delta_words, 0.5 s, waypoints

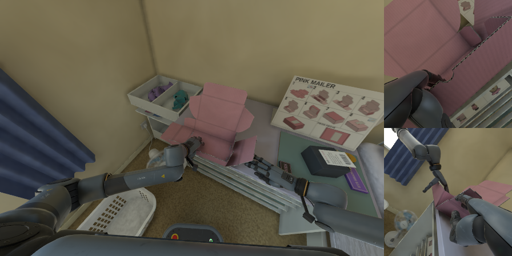R 301 583 221, -37 87 32, -66 -49 58, 47, tips 28 82 92, 33 142 97, 6 149 106, -22 144 97. L 21 599 367, 11 98 19, -52 22 -83, 96, tips 17 13 122, 29 -107 123, 6 -110 124, -18 -107 121. Base. Head 3 48. Camera 1362, 0 74 67, 100 0 0

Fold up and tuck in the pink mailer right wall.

R right 20 up 5 away 35 ccw 5 open 1t500500500i500500500m500503496r500500500 L left 5 down 19 near 4 tipnear 4 ccw 1 tipleft 2 close 7t500500500i500499500m500534501r500501500 B500500500 E501500
